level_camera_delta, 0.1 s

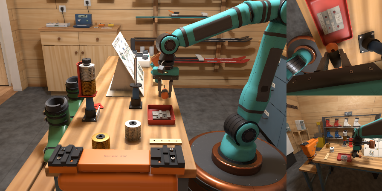R 99 425 1073, -1 100 -5, -100 0 9, 33. Camera 1292, 0 37 93, 100 -1 0

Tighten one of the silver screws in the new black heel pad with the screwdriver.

R496487426490498500494
